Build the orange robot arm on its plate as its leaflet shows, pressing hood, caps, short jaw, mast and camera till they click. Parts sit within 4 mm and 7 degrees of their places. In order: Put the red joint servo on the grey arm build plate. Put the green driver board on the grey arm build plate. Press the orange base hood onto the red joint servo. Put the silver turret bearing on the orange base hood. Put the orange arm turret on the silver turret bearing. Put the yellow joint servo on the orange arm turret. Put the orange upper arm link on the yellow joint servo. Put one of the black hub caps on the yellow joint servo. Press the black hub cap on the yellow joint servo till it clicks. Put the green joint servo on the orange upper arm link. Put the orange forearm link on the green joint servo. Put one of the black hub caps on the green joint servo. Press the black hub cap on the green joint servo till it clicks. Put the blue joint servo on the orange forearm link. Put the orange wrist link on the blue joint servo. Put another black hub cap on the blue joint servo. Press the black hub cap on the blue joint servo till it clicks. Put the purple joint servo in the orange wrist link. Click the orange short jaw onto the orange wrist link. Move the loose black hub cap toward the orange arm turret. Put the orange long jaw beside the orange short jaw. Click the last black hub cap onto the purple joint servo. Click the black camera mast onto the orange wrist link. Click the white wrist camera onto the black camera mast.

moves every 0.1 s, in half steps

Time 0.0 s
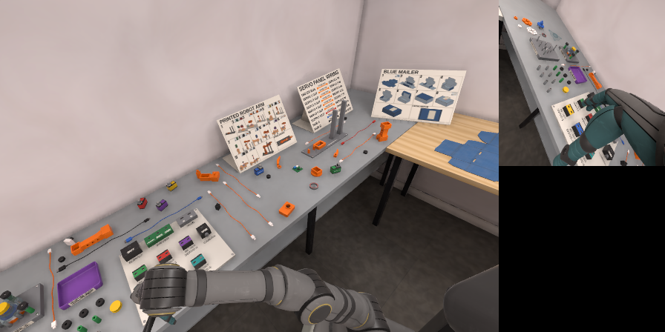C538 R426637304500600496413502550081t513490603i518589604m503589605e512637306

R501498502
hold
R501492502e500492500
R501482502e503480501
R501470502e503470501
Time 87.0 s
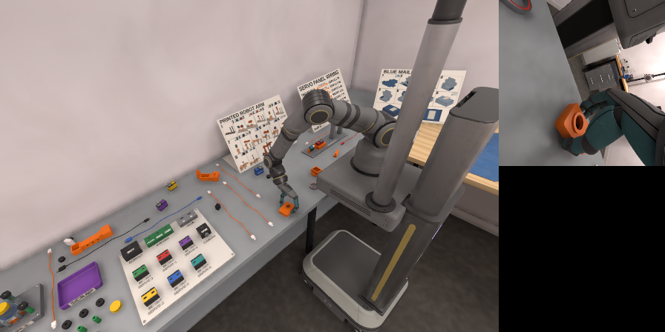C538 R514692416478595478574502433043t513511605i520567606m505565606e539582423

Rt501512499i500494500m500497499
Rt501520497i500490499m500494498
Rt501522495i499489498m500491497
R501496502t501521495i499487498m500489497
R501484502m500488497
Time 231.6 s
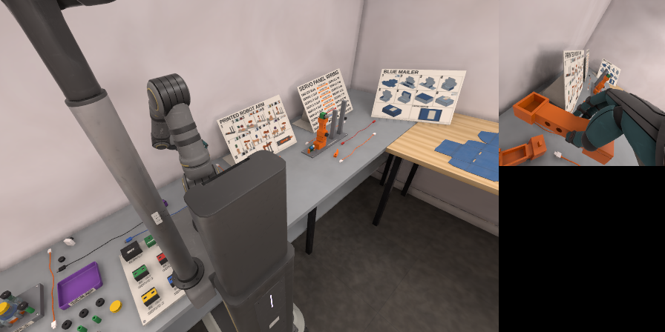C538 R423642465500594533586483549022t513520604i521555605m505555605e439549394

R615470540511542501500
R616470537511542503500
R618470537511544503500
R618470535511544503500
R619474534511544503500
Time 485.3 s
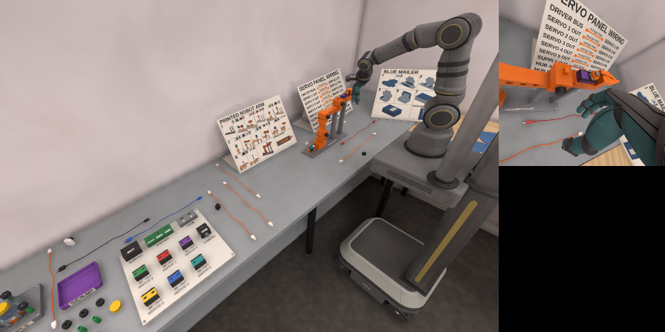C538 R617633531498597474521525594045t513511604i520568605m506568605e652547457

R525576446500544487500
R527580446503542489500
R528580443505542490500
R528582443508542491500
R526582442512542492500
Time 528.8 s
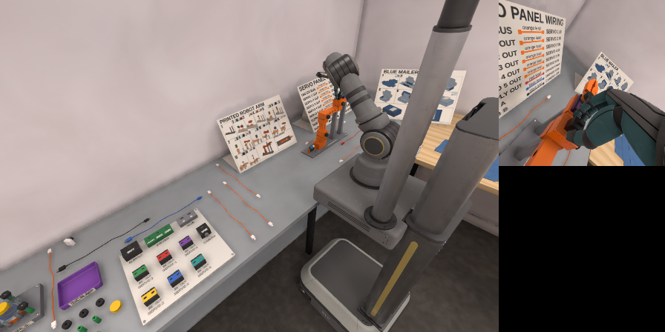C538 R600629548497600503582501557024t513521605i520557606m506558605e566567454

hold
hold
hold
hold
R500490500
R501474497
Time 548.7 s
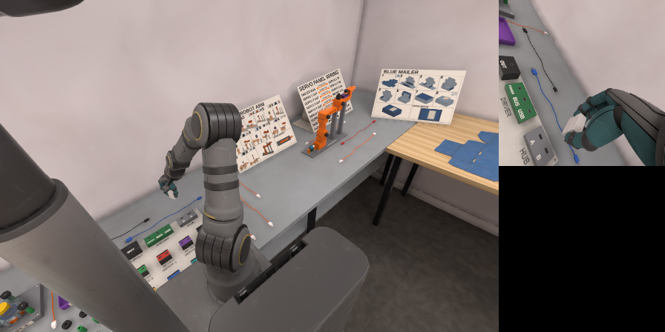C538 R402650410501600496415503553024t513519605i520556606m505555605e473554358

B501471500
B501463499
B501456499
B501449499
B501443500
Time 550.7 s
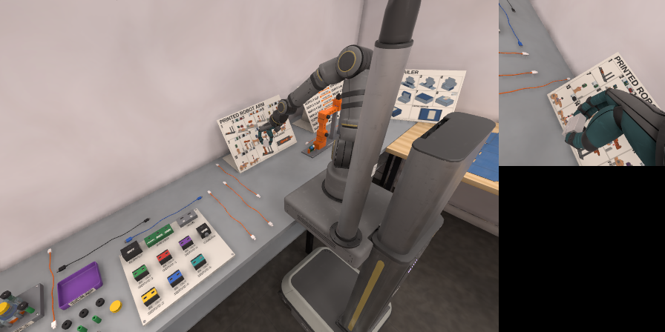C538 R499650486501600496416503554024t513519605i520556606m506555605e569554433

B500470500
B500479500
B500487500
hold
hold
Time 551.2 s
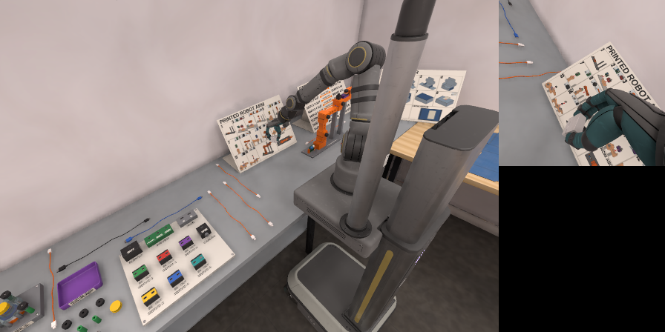C538 R507650492501600496416503554024t513519605i520556606m506555605e577554439

hold
hold
hold
R539494524496506495500
R576488543495510491500
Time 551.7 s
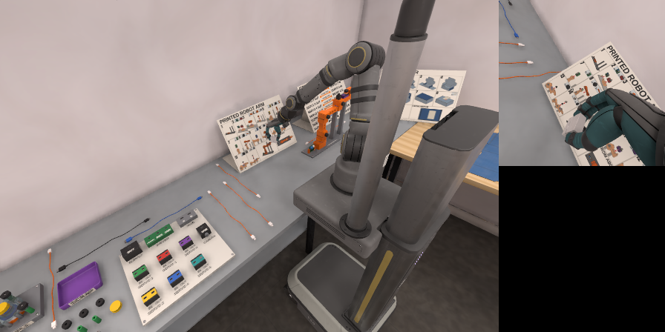C538 R508650493501600495416504554024t513519605i520556606m506555605e577554439

R603480562495514489500t503516496m500493497
R604472564495512491500
R602462565496512493500
R600452565498512494500
R597444562499512498500t502518495i498489497
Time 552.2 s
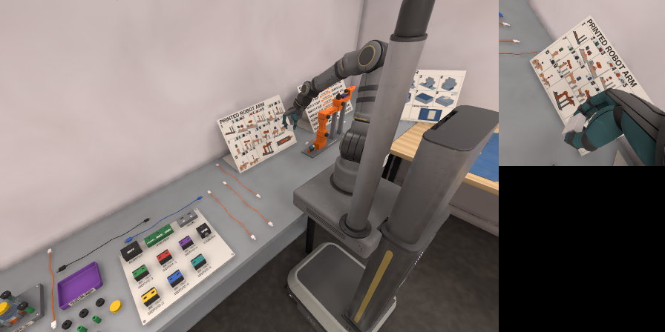C538 R532643507507599491422511562024t514519605i520556606m506555605e585554436

R594442559503510503500t503520494i498488496m499492496
R596446558507510508500t502516496i498490497m500494497
R594452555508508512500
R566470538507504510500m500494498
R531486520504502505500
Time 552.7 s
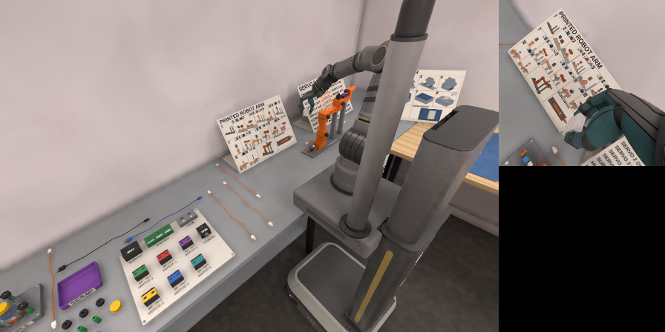C538 R552631519500600495426504568024t514519605i520556606m506555605e594556433

hold
hold
R500500500
B500499501
B500493506
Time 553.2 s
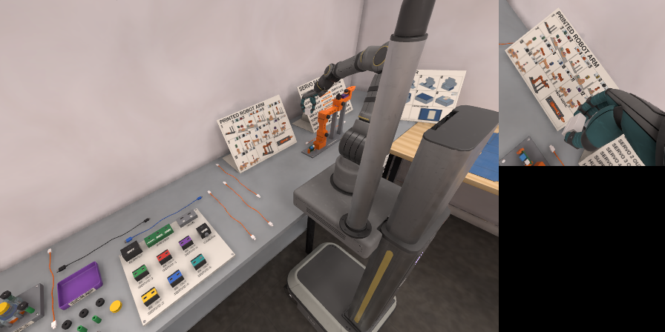C538 R553631520500600496426503568024t514519605i520556606m505555605e595556433

B501485513
B502483515
B501489509
hold
hold
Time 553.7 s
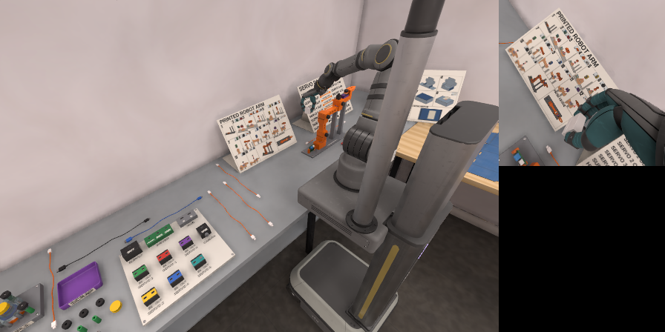C538 R554631523500600496424503565024t514519605i520556606m505555605e598556438

hold
Rt500516496
hold
hold
R529486527499504496500
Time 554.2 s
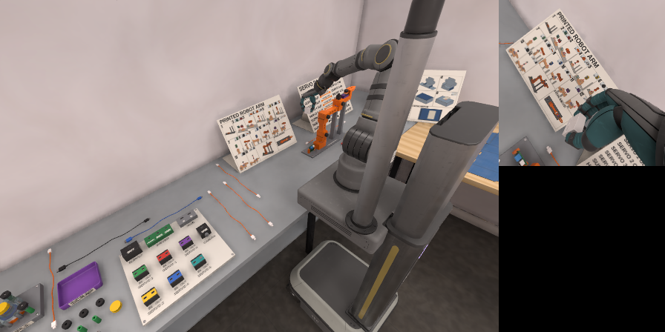C538 R553631522500600496424503565024t513519605i520556606m505555605e597556437

R560476553498506494500
R589472571500510492500
R596476573500510492500t503517496i499489497m500492498
R597474570500510492500t503519495m500492497
R598470566500512494500t503521494i498487496m500491496
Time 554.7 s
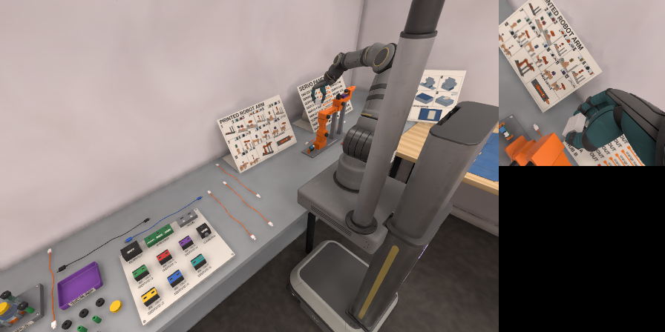C538 R569626534505600495428507570023t513519605i520556606m505555605e600561444

R602464559501512496500i497486495m500494497
R602462552502512499500t503521494m500496498
R596464546501510504500
R583470539502510506500
R563486529502508508500
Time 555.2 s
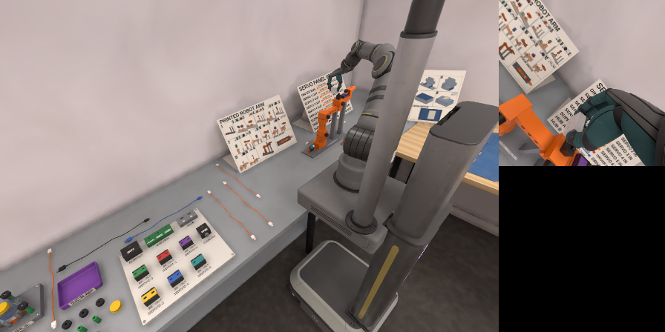C538 R593618547504600494435507576021t513520605i520557606m505552604e604569452

R541500519502506508500
R522506510502502506500
Rt503514496i499488497m500499500
hold
hold
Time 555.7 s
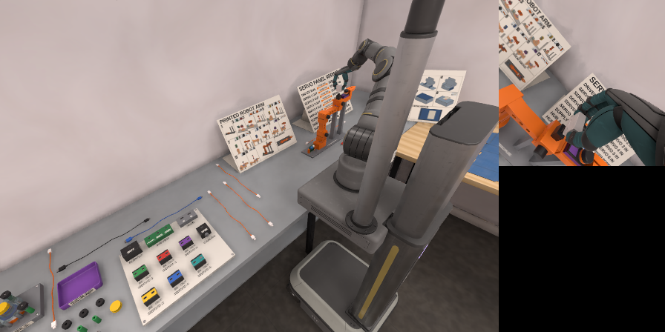C538 R599618550500600495437503577022t513520604i521557606m505552604e607573454

hold
hold
R496498501
hold
hold
R497500499
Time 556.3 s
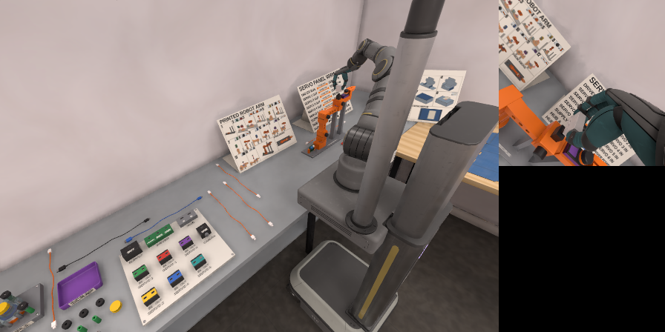C538 R599618550500600496437503577022t513521604i521557606m505552604e606573454

hold
hold
hold
R501504502501508502500i497487496
R504510501503514503500
R506512498504520505500
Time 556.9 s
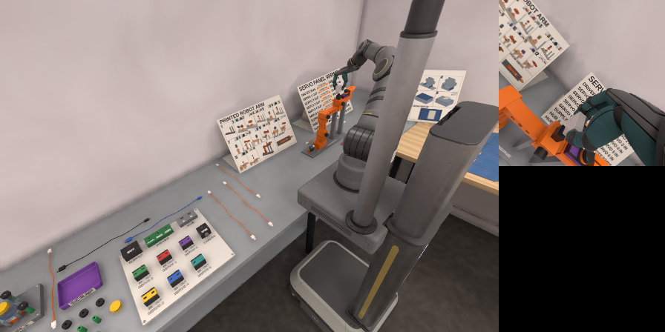C538 R599619550499600496440502580022t513520604i520557606m505552604e607572453

R506512498504520505500
R502508499503514503500
R502504499
hold
hold
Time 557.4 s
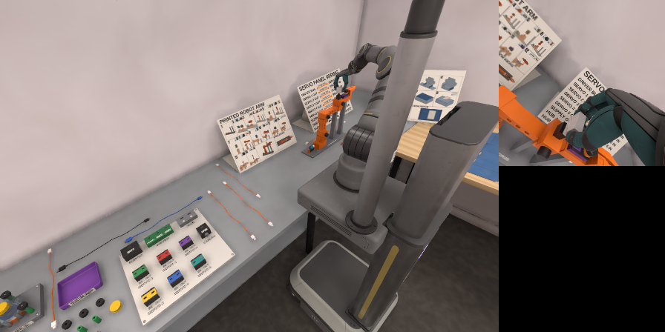C538 R600620549496600499447499585022t513520604i520557606m505552604e607569450

R498500501
hold
hold
R498498501501500502500
R497498499501498504500
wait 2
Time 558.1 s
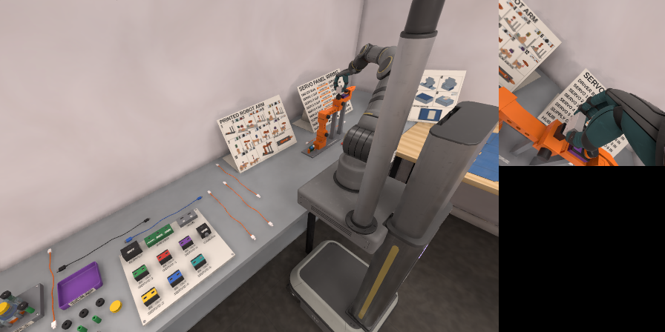C538 R600620549495600499447498585022t513520604i520557606m505552604e608570449

R498500501501500502500
hold
R498502501
R498504501
Rm501500500
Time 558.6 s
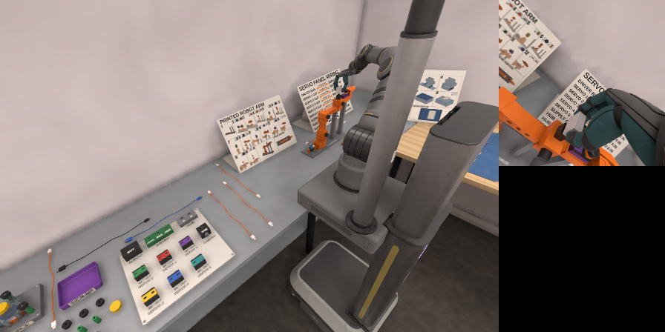C538 R600621549494600499447497585022t513520604i520557606m505552604e608570449

R500504500
R500506500500502500500
R501508502500504500500
R501510502500504500500
R501508502
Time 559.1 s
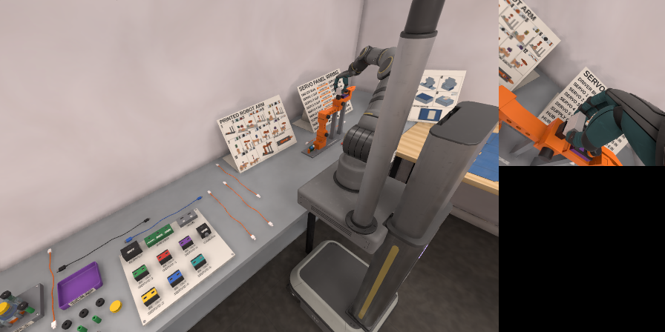C538 R600622549494600500448497585022t513521604i520557606m506552604e608570449

R500506500
R500506500
R498506501
R498508501
Rt502515496i498485495m500498500
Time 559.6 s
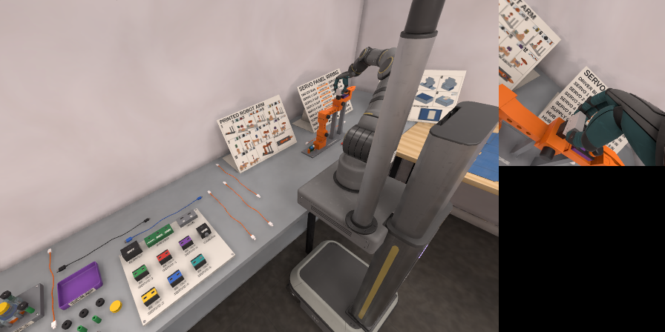C538 R600623549494600500449497586021t513521604i520557606m506552605e609570449

R498506501t502517495i498484495
R498500501t503519494i498483494m500497499
hold
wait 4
R498500501500502500500t503514497i497486496m500499500
R500500500500504500500
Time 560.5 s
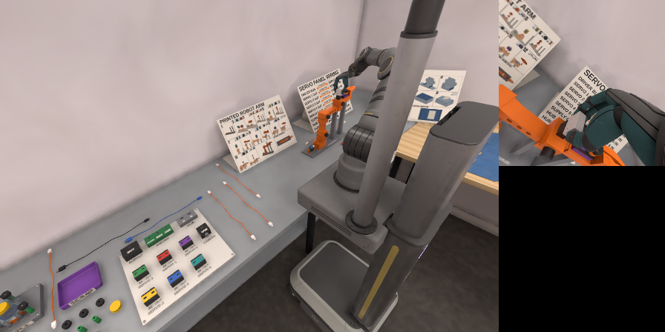C538 R600623549494600500449497586021t513521604i521557606m506552605e608570449

R501500502500506500500t503515496
R501500502500508500500t503514497i497487496m500499500
R501500502
R500500500500504500500
hold
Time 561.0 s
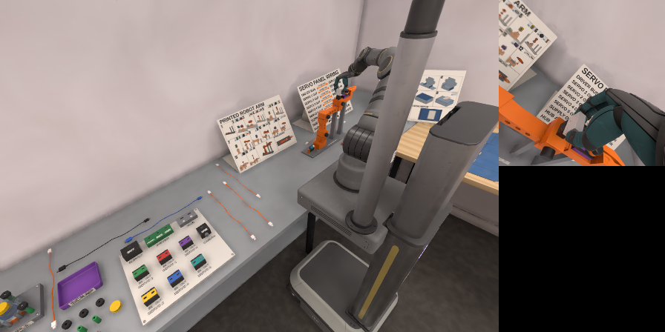C538 R600623549494600500453497588022t513521604i520557606m505552605e608569449

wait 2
Rt502510498i499490497m500500499
Rt501503499i500496499m500500499
Rt500499500i500501500m500501500
Rt500499500i499501500m500501501
Rt500498500i499502500m500502501
Rt500498500i499502500m500503500
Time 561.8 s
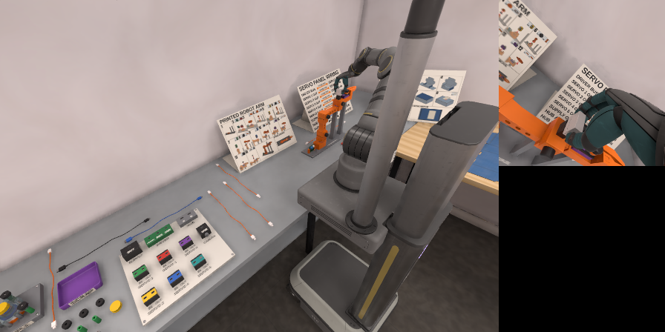C538 R600623549494600500453497588025t513519604i520559606m505553605e608569448

Rt500495500i500505500m500508500
Rt500492500i500508499m500516500
Rt500494500i501506499
Rm500507500
Rm500501500
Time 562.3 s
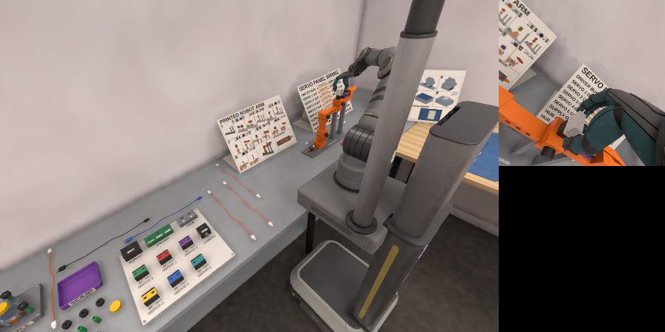C538 R600623549494600500453497588044t513511604i520568605m505568605e608569448

Rm500498500
R500496500
R500482500m500499500
R499468498
R499458498
R499458498
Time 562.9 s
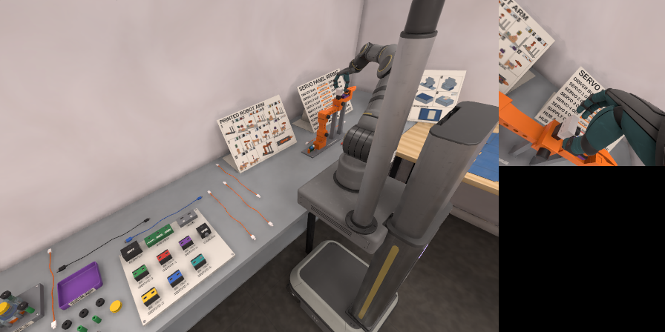C538 R600619549494600500453497588044t513511604i520568605m505567605e607568448

R497472499
R498486501
hold
hold
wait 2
R515472481t500497500i500503500m500503500
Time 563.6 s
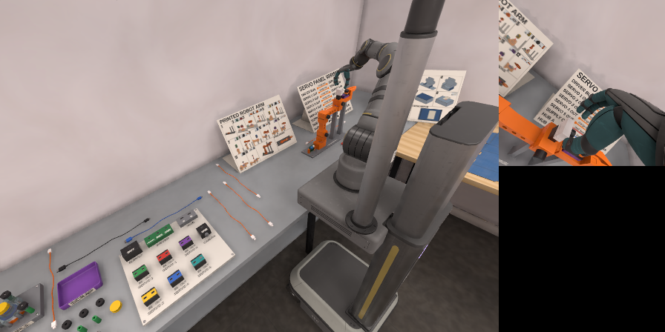C538 R600615549494600500453497588044t513511604i520568605m505567605e606567448

R530446461t500492500i500508500m500509500
R547430443t500486500i500513500m500514500
R551436436t500484500i500516500m500517500
R553440433500500500500t500485499m500515500
R549444437m500509500
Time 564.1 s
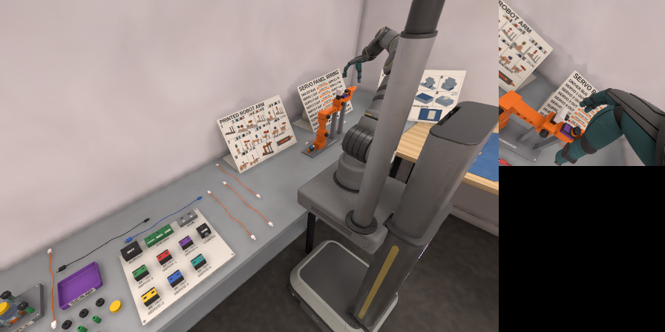C538 R610602537494600500453497588079t513494604i520586605m505586606e607561438

R533460456i500504499
hold
hold
hold
R498500501
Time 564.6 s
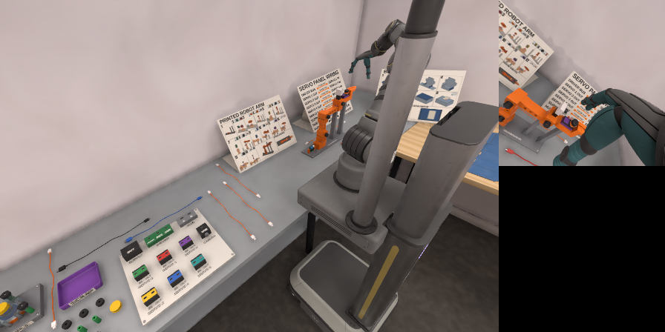C538 R614597532494600500453497588081t513490603i520590604m505589606e606559434

hold
hold
hold
hold
hold
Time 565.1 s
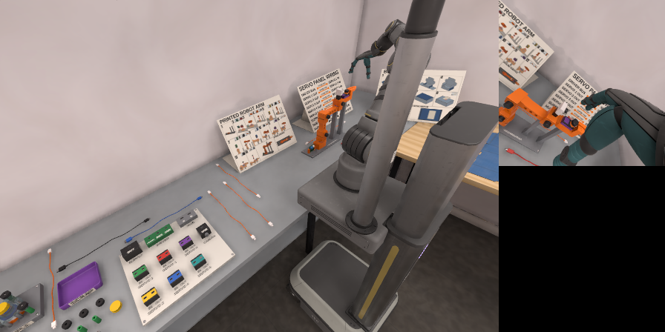C538 R614597532494600500453497588081t513490603i520590604m505589606e606559434

hold
hold
hold
hold
hold
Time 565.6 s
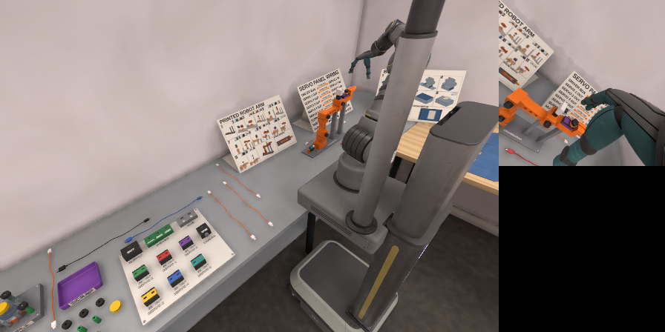C538 R614597532494600500453497588081t513490603i520590604m505589606e606559434

done
